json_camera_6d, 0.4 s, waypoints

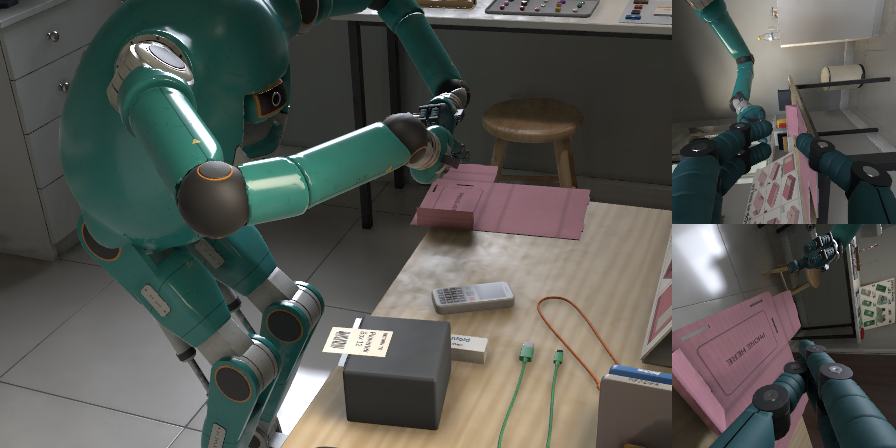R 188 -94 1506, 40 11 91, 36 -93 -5, 0, tips 0 19 145, 12 22 157, -12 22 157. L 177 -157 1735, -29 47 -83, 21 88 43, 21, tips 0 20 145, 12 -18 146, -12 -19 146. Base. Camera 725, -8 -88 -47
{"right": {"position": [0.188, -0.094, 1.506], "rotation": [-0.842, -0.344, 0.415, 0.357, -0.933, -0.050], "gripper": 0.000, "thumb": [0.000, 0.019, 0.145], "index": [0.012, 0.022, 0.157], "middle": [-0.012, 0.022, 0.157]}, "left": {"position": [0.177, -0.157, 1.735], "rotation": [-0.935, 0.049, 0.350, 0.206, 0.881, 0.426], "gripper": 0.021, "thumb": [0.000, 0.020, 0.145], "index": [0.012, -0.018, 0.146], "middle": [-0.012, -0.019, 0.146]}, "base": [0.000, 0.000, 0.000]}

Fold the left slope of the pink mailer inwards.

{"right": {"position": [0.197, -0.079, 1.513], "rotation": [-0.922, -0.144, 0.360, 0.291, -0.871, 0.396], "gripper": 0.000, "thumb": [0.000, 0.035, 0.134], "index": [0.012, 0.014, 0.156], "middle": [-0.012, 0.009, 0.156]}, "left": {"position": [0.177, -0.157, 1.735], "rotation": [-0.935, 0.049, 0.350, 0.206, 0.881, 0.427], "gripper": 0.021, "thumb": [0.000, 0.019, 0.145], "index": [0.012, -0.019, 0.146], "middle": [-0.012, -0.019, 0.146]}, "base": [0.000, 0.000, 0.000]}
